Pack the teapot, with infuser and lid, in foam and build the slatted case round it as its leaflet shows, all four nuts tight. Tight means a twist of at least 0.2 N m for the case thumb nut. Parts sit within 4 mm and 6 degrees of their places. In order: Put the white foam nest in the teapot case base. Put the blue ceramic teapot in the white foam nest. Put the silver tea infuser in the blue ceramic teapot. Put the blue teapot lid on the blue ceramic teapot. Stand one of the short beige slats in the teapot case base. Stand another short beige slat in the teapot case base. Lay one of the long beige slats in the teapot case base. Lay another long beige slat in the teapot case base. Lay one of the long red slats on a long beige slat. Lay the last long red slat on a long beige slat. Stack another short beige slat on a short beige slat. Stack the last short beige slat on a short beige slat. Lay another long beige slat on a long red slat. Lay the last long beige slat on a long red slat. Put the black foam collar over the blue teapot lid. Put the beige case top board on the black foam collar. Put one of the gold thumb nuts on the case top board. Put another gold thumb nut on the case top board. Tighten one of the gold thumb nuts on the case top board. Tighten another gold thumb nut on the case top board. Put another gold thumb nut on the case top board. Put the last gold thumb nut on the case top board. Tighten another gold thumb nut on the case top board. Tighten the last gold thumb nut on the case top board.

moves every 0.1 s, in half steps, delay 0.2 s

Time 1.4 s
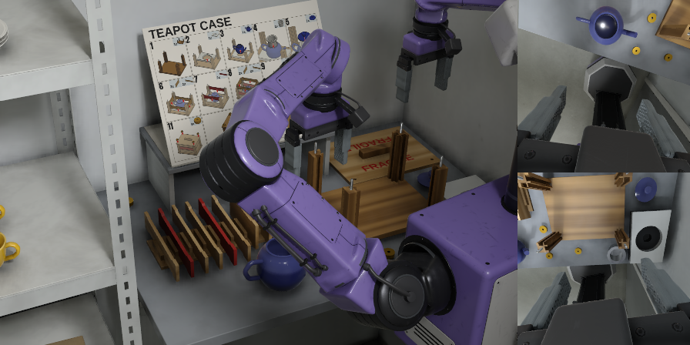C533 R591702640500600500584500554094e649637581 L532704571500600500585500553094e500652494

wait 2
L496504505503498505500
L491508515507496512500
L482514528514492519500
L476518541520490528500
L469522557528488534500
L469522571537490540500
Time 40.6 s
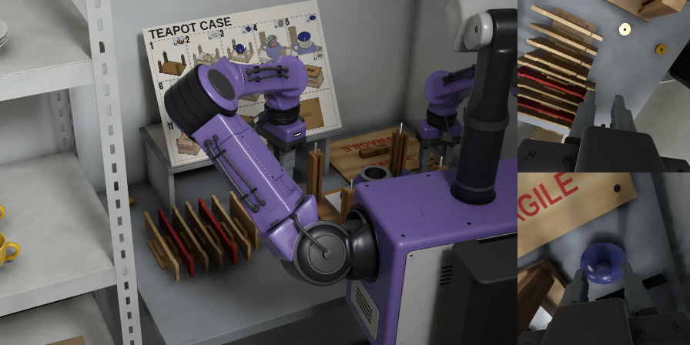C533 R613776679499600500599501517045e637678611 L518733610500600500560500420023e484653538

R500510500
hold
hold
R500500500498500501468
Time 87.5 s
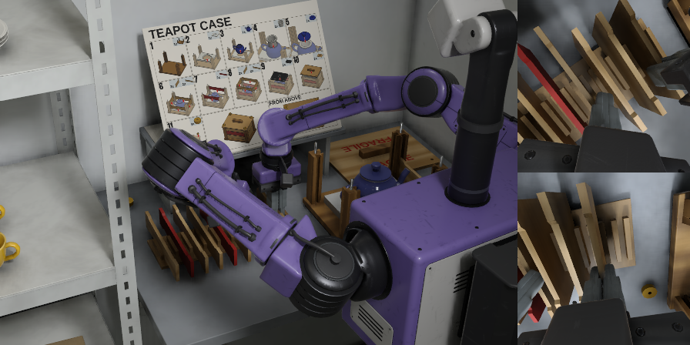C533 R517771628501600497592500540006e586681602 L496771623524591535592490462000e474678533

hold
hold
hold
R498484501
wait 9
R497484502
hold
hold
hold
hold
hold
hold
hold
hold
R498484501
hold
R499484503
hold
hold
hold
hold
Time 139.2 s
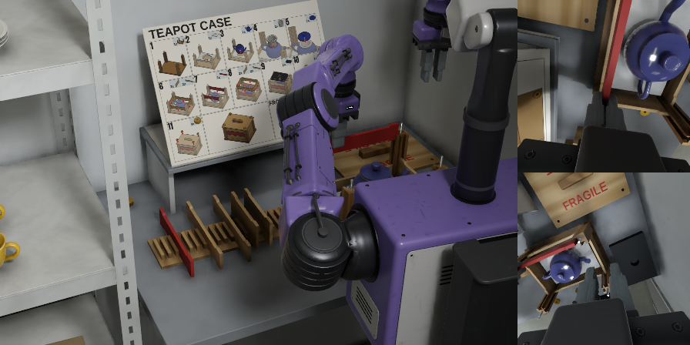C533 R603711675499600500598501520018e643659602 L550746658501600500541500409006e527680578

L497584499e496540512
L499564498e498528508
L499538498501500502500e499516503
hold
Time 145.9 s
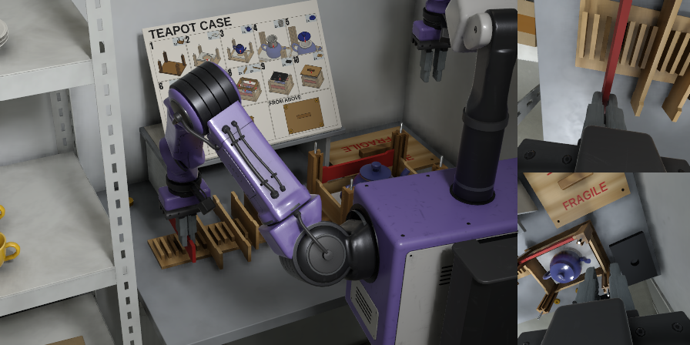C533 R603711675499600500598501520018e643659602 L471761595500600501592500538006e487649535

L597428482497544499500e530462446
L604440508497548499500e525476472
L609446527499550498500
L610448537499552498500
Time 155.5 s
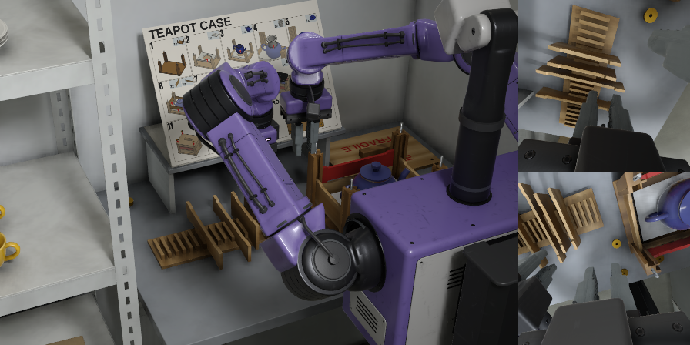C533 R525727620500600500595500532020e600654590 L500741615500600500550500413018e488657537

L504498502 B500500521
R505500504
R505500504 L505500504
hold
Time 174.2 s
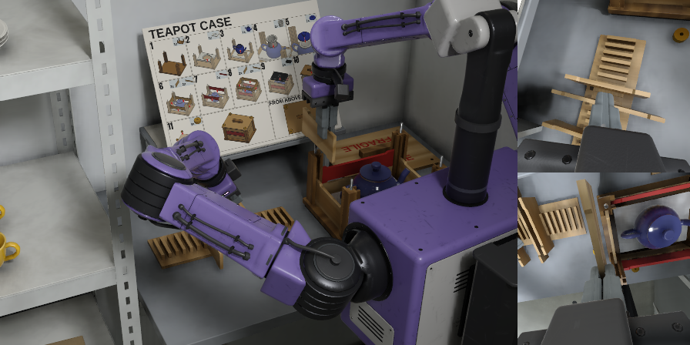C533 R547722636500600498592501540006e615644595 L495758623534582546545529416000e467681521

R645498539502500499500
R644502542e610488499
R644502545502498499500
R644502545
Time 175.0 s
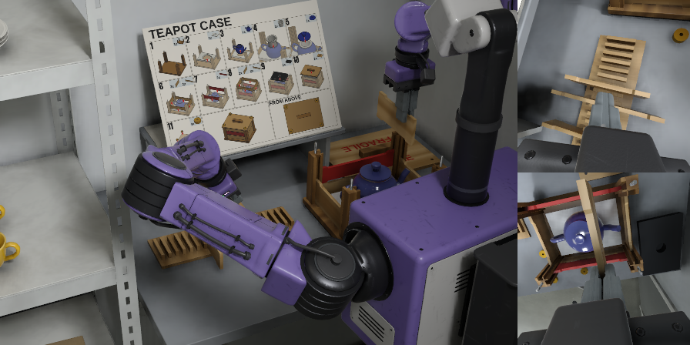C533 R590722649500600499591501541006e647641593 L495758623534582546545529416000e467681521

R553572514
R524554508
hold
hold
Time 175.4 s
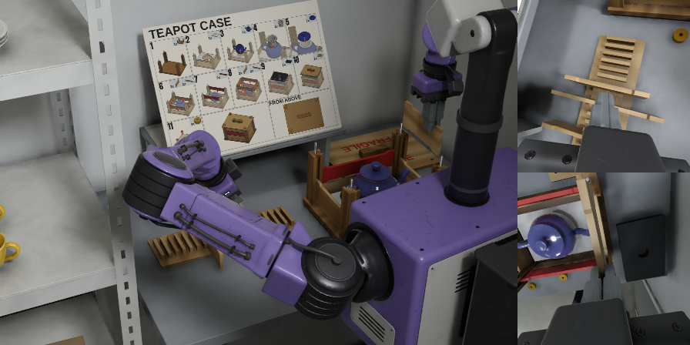C533 R602732652500600500591500541006e654644596 L495758623534582546545529416000e467681521

hold
hold
R500500500
hold
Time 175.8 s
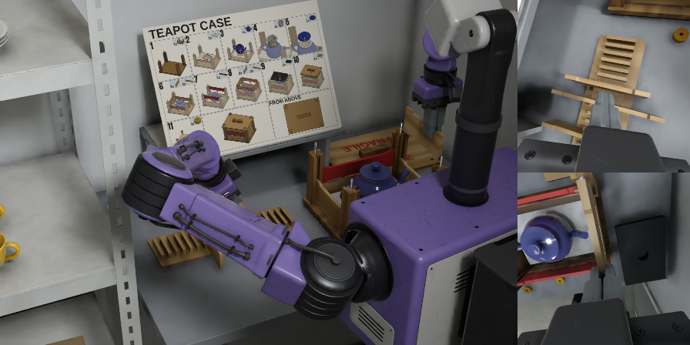C533 R602733652500600500591500541006e654644596 L495758623534582546545529416000e467681521

R496502498502500503500
R496502493505500504500
R496506493508500505500
R499510494508500505500
R500514496
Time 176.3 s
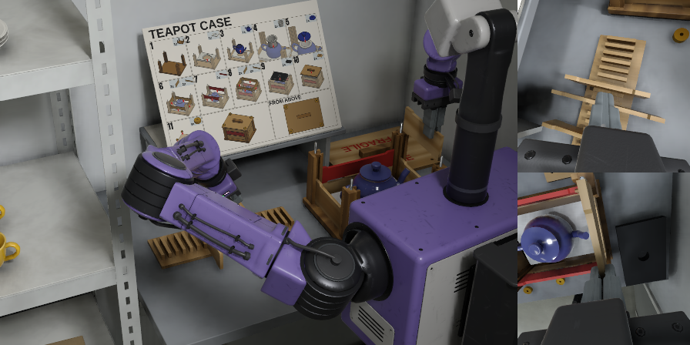C533 R602733651499600501591501541006e655644595 L495758623534582546545529416000e467681521

R502512496504500502500
R501510494
R503508493
R501508494497500499500
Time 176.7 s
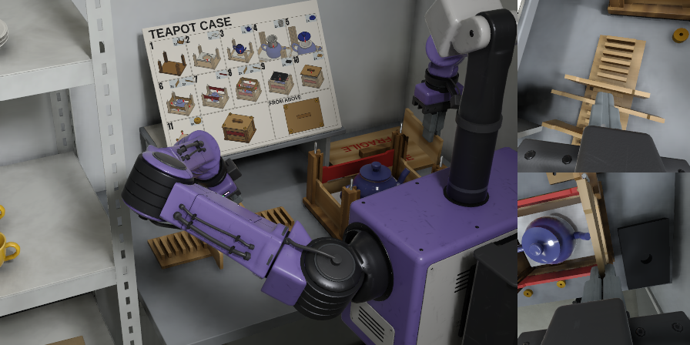C533 R602735651497600504591501541006e656644595 L495758623534582546545529416000e467681521

R501508497493500497500
R498510501490500495500
R498514501490500495500
R498512501491500496500
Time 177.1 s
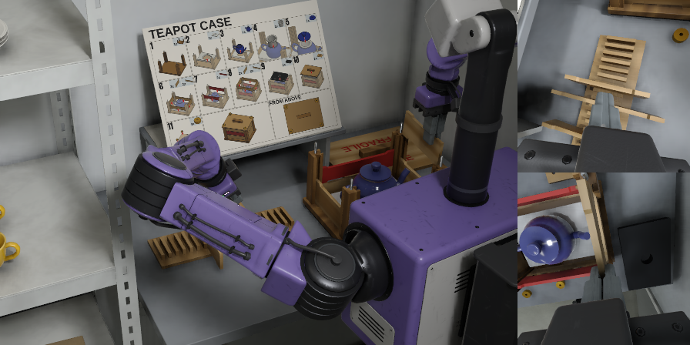C533 R602736650498600503591501541006e655644596 L495758623534582546545529416000e467681521

hold
hold
hold
hold
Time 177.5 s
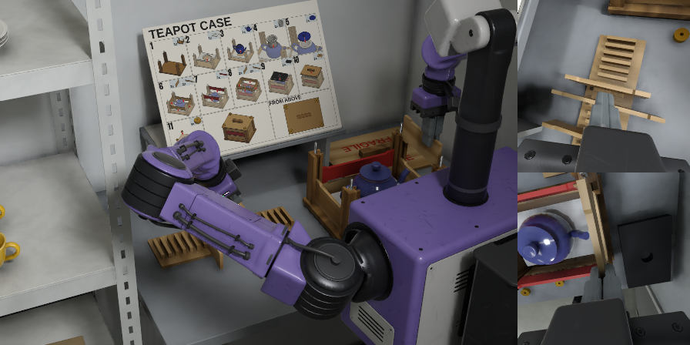C533 R601738651500600499591501541006e653645598 L495758623534582546545529416000e467681521

R499522498
R499544498
R500566500
R500572500e488522533
R500560500e490522530
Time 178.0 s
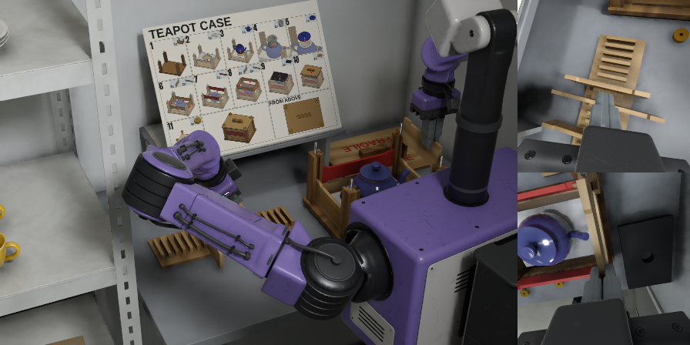C533 R601742651500600499591501541006e652646600 L495758623534582546545529416000e467681521

R500544500
R499524498500500500500
R501512497
hold
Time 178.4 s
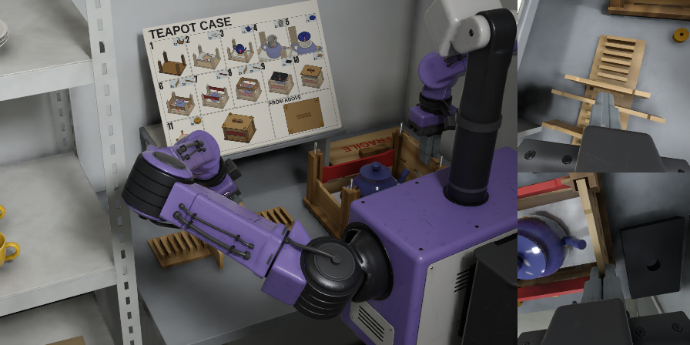C533 R601751651500600498591501541006e650649603 L495758623534582546545529416000e467681521

hold
hold
R502506499498500501514
R502506499498500501512
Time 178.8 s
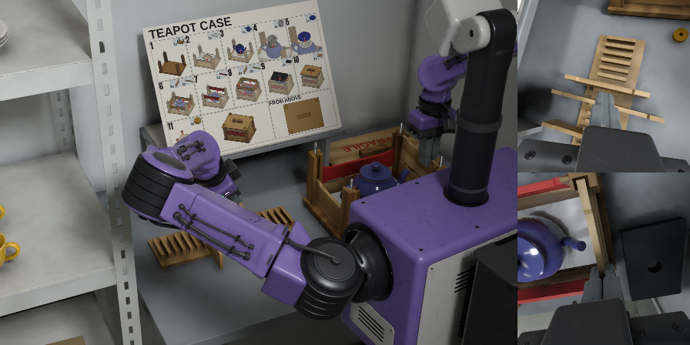C533 R601751651500600499591501541006e650649603 L495758623534582546545529416000e467681521

hold
R500500500500500500500
R500482500 L490502495503498505500
R497452499 L467508485507494515500e497486480
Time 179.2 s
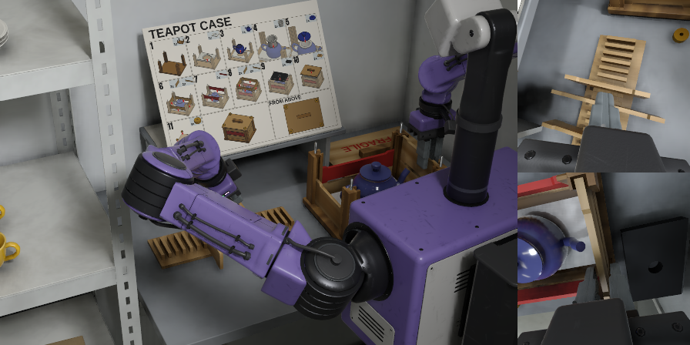C533 R602752651500600498591501541018e650649604 L495758623534582546545529416000e467681521

R486422497 L445518476511490526500e497476473
R465400489 L432526470514488534500
R434408478500500500505 L432536470513490532500
R404436468 L443544477511492526500
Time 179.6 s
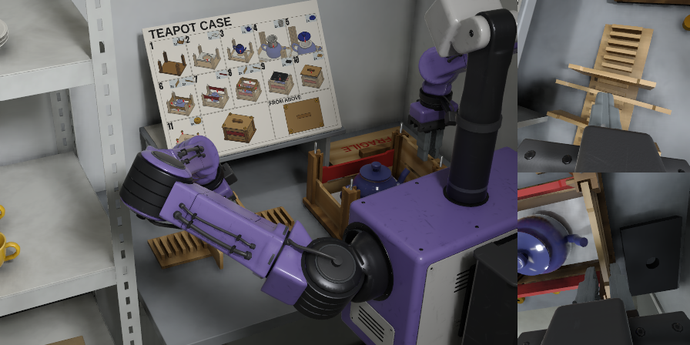C533 R600743650500600498591501541018e651647600 L488760621523583551545537419000e467678518

R381470461500500500497e423486498 L460542485508494516500
R365492462e408496508 L479530492
R359506463500502500500e400504510
R359512463e393510510
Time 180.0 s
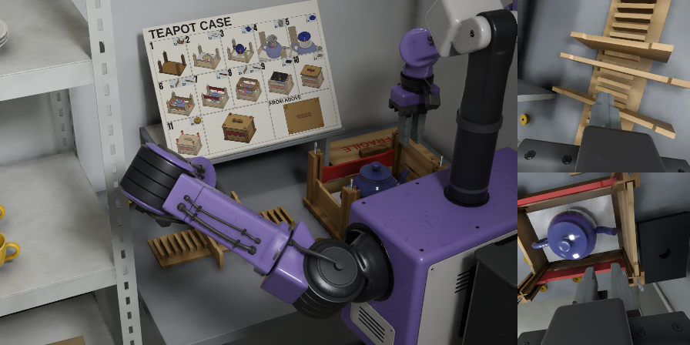C533 R584735645500600499591500541020e641643598 L481767617512582556544547423000e468675518

R360518460e392516508
R362524457501500502500e393522506
R373528459
R394528467
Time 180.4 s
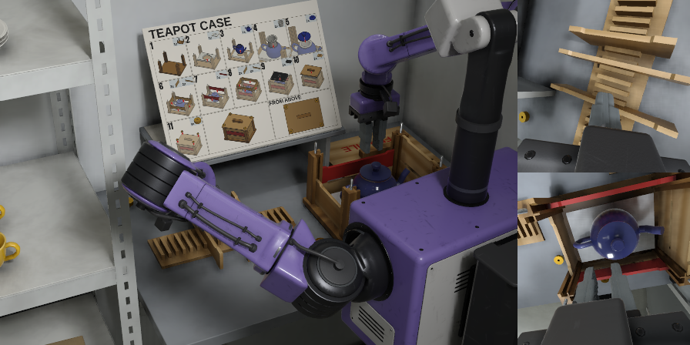C533 R562737639501600499591500540020e624645599 L481767617511582556543547423000e468674518

R426522476
R458514486
hold
R494502499
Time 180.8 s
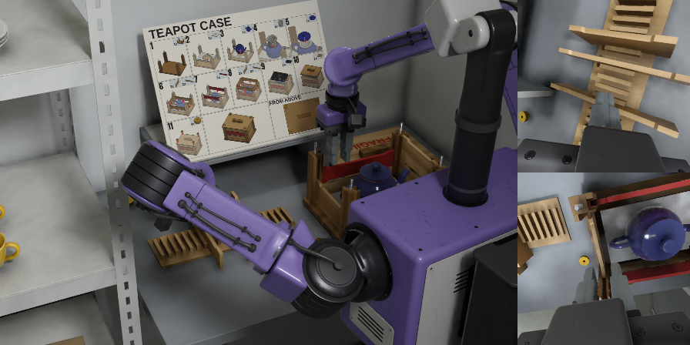C533 R548741635501600499591500541020e613648599 L481767617511582556544547423000e468674518

hold
hold
hold
Re491496489
Re481490477
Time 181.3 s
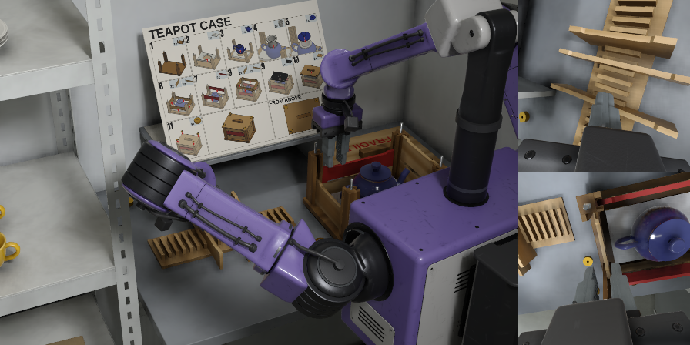C533 R548741635500600499591501541020e613649599 L481767617511582556544547423000e468674518

hold
Re483492480
hold
hold
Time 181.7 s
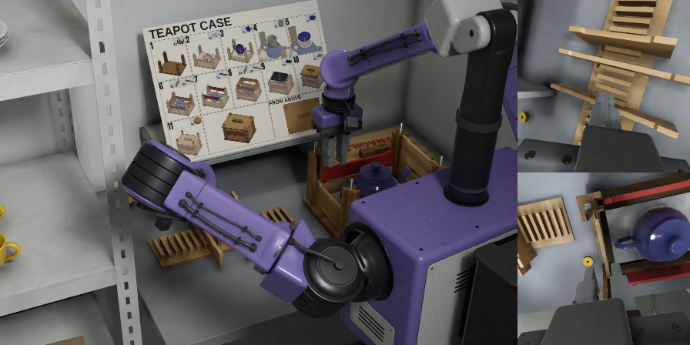C533 R548741635500600499591501540020e610647596 L481767617511582556544547423000e468674518

hold
hold
R480508494
R455516488
R419528480
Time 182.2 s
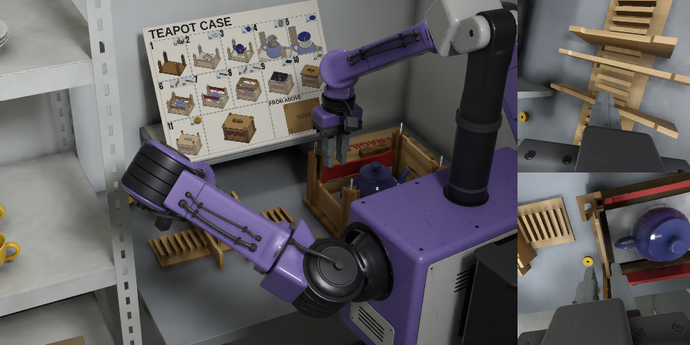C533 R548741635500600499591501541020e610647596 L481767617511582556544547423000e468674518

R393536472
R378538468
R371538463
R366538459503500501500e413586500
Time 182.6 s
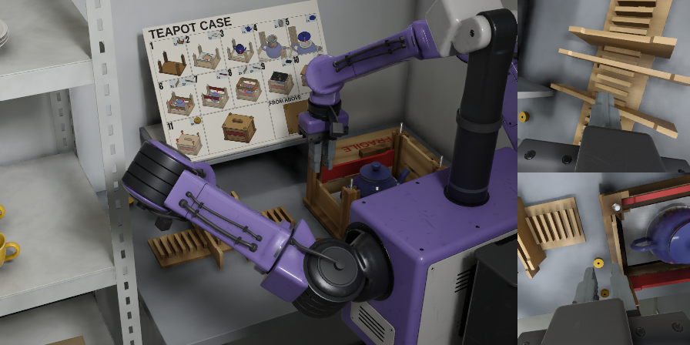C533 R536745632500600499591500540020e598654595 L481767617511582556543547423000e468674518

R365544457e421604509
R374558461e429622518
R391574465501502502500e436632514
R421582476e454618510
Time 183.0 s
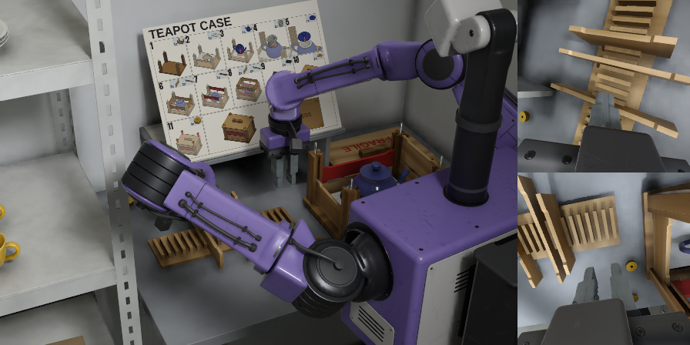C533 R518750627501600499591499541020e588664595 L481767617511582556544547423000e468674518

R453580485e470594509
R478558495e488558507
hold
hold
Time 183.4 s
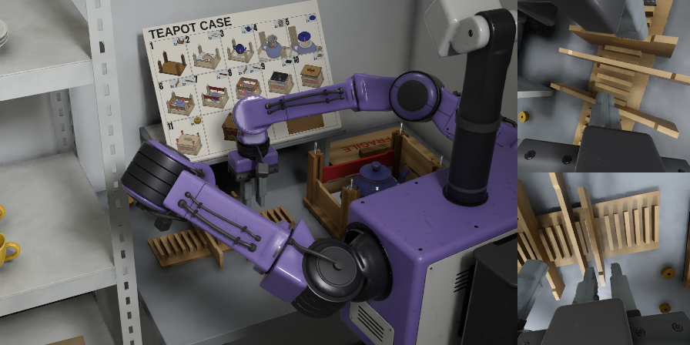C533 R503763622501600499592499540020e579685598 L481767617511582556544547423000e468674518

R500504500
hold
hold
R501512502 L500510500
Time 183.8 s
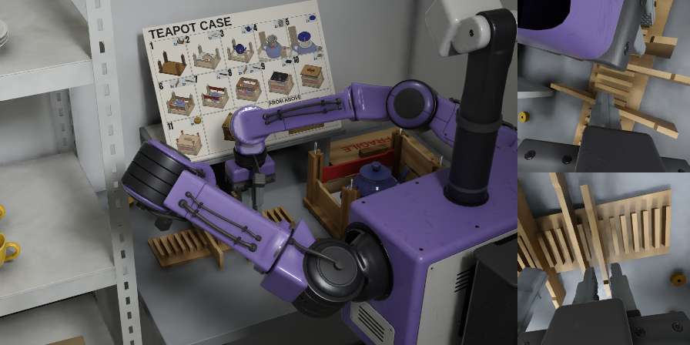C533 R503766622500600500592500540020e578687598 L481767617511582556544547423000e468674518

R499524503 L502518499499500503500
R499534503 L502524499
R498534501501500502500 L502524499
R500526500 L500522500
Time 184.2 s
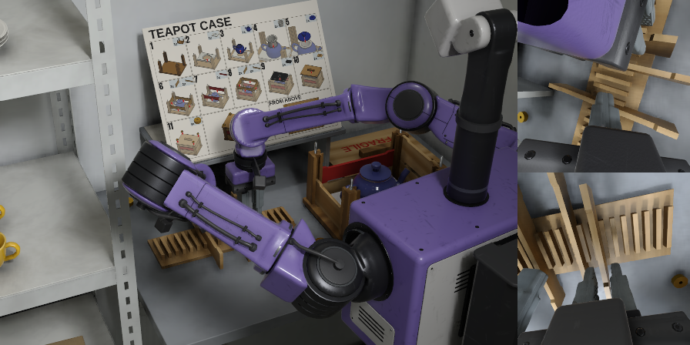C533 R503769622500600500592500540020e578689598 L481769617510582556543547423000e469674520

R500518500501500502480 L499520498
L501522497
L500528496
R499504503 L498532497
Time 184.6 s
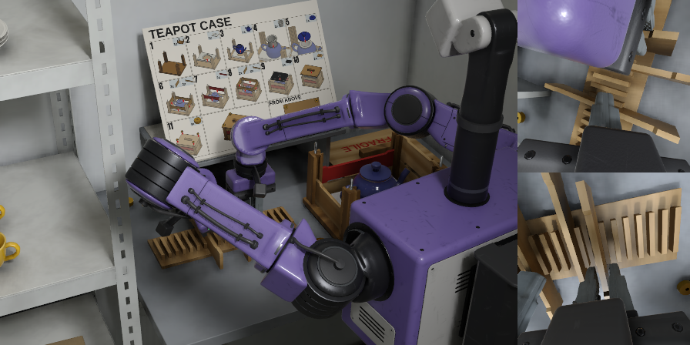C533 R503772622499600500592501540006e578690598 L481771617510581557543548424000e469674521

L498536497
R498498501499500498500
R498494501496500498500
R498488501495500496500
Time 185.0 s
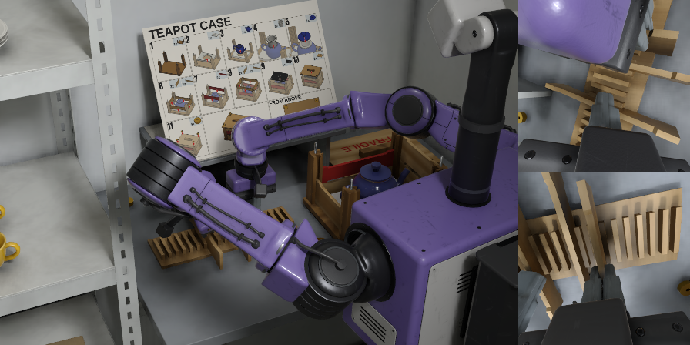C533 R503772622499600500592501540006e578690598 L481771617510581558543550424000e469674521

R498484501492500495500
R498482501
R498482501493500497500
hold
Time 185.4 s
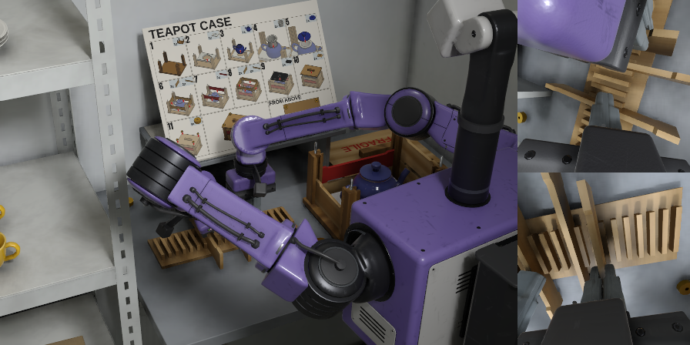C533 R503771622500600498592501540006e578691598 L481771617510581558543549424000e469674521

hold
hold
hold
hold
hold
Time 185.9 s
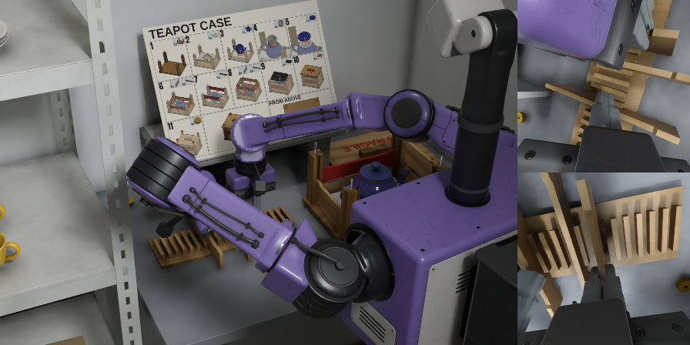C533 R503771621501600496591501540006e577692598 L481771617510581558543549424000e469674521

hold
hold
hold
hold
hold
R498484504
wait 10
R498484504
hold
R497482502
hold
hold
hold
hold
hold
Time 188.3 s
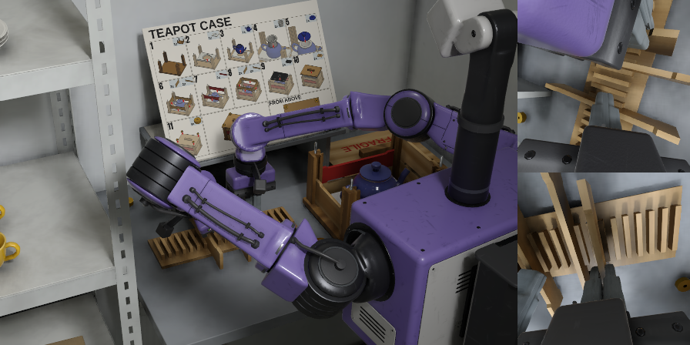C533 R503771621501600496592501540006e577692598 L481771617510581558543549424000e469674521

hold
hold
L499536498
R497486502
hold
hold
hold
hold
hold
hold
hold
hold
hold
hold
hold
hold
hold
hold
hold
hold
hold
hold
R497486502
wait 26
R497486502
R498486504
hold
hold
hold
hold
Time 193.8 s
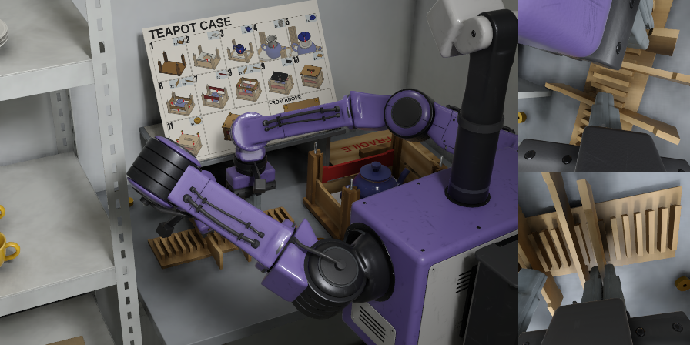C533 R503770621501600496592501540006e578692598 L481771617510581558543549424000e470674521

R495486503
hold
hold
hold
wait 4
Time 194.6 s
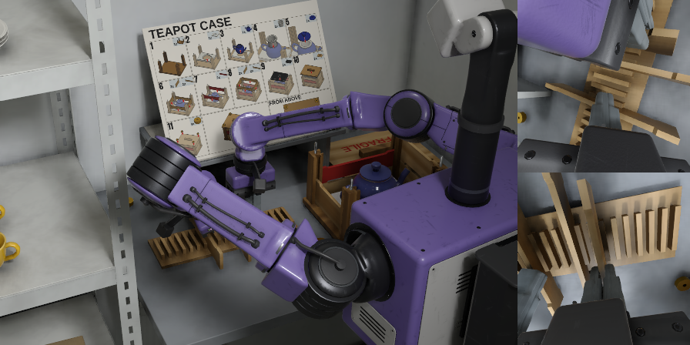C533 R503770621501600496592501540006e577692598 L481771617510581558543549424000e470674521

hold
R496486505
hold
hold
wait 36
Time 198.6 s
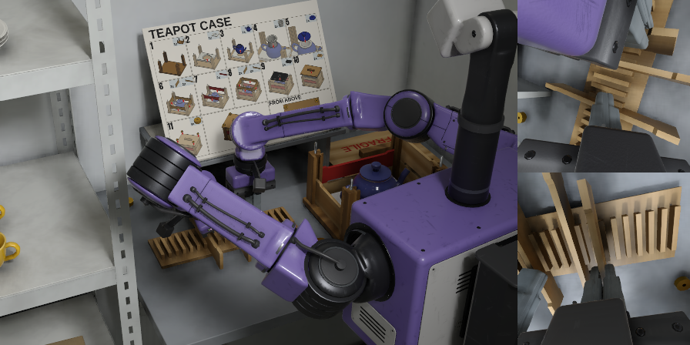C533 R503770622501600496592501540006e577692598 L481771617510581558543549424000e470674521

R505468504 L498504497
R516440507 L496470498493498497500
R540406511 L493440493490488499500
R569388509e571384527 L493416488490474499520
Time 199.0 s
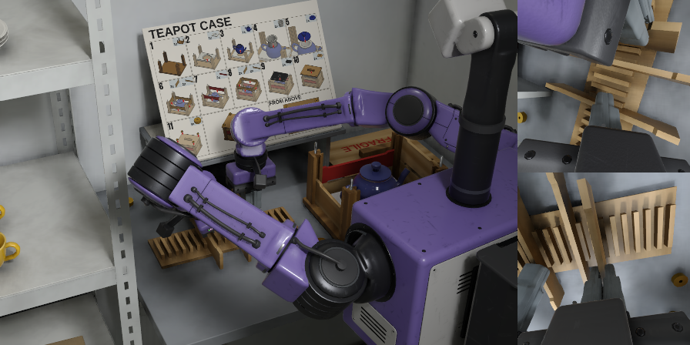C533 R504765622501600496592501540006e579688599 L481771617510582557543548424000e469674520

R596382511502500499500e593376529 L492418479487462501500
R616386515503500501500 L491442475484454501500
R618394516 L488470477481450500500
R618400516502500499500 L484488475481450500500
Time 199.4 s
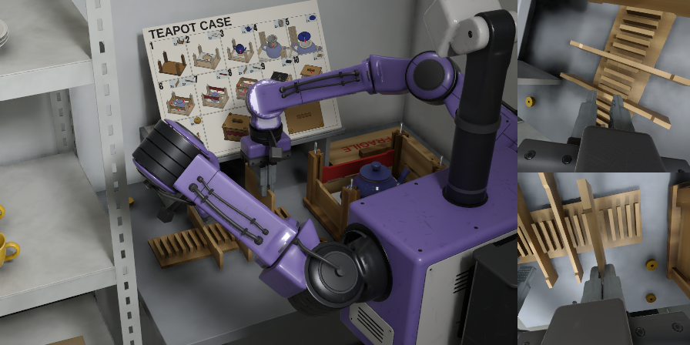C533 R516748624500600498592501540006e591669603 L479759615501585553555544429020e476662519

R617400514 L484496475482450497500e564454531
R619404513502500499500 L486496471482450497500e555466527
R623426515 L489498471482448494500
R621458516502498499500e614458502 L490498473482448494500
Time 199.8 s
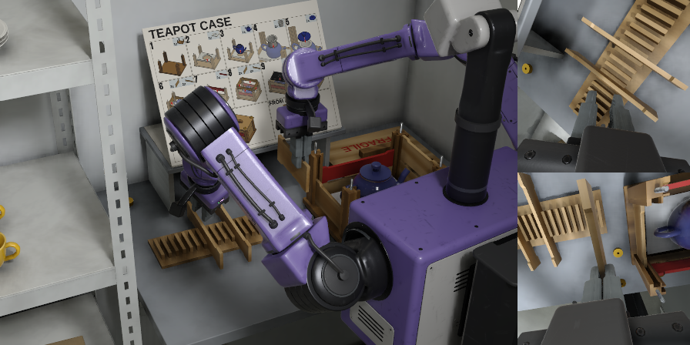C533 R533733627500600499592501540006e609654603 L477757611489590543573536442020e487653524

R596504513e585482508 L489500474484448493500
R564538507 L488500477484450493500
R530544503 L489502474485450491500
L487502472485450491500
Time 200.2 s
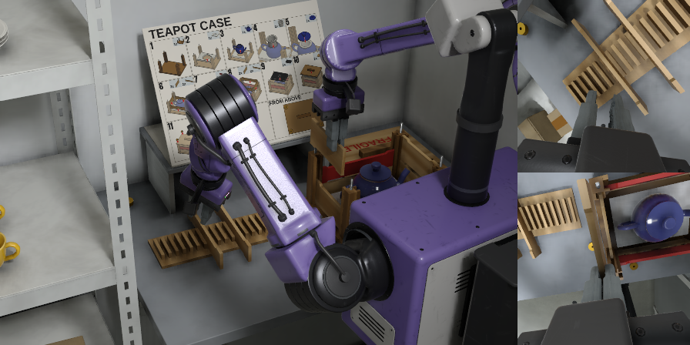C533 R549729629499600500591501541006e624649604 L476757607482593531588529462020e493651527

L490502473485450488500
L494502471487450487500
L496500474487450487500
L494500475489450486500
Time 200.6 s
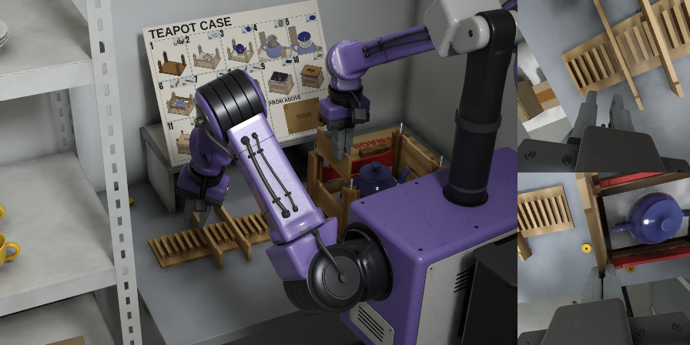C533 R551733629500600500591500541006e625649604 L474757603481596518596522485020e496650530

L492500476489450486500
R500500500 L492500476490450485500
L494500475492450484500
L495500477492448484500
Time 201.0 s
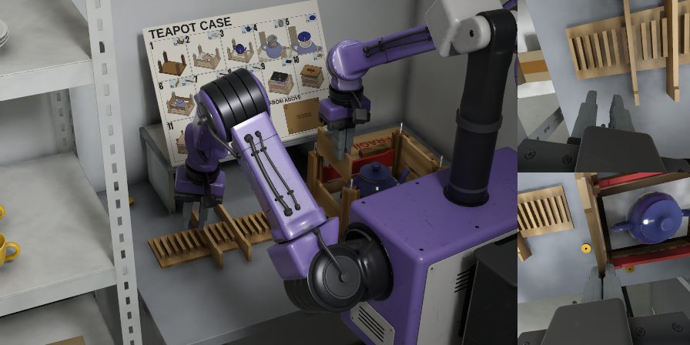C533 R551733629500600500591500541006e625649604 L473757599485599508598514510020e496651531

L495500477494448483500
L496498479495450484500
L496498479497450483500
L496498479498454485500
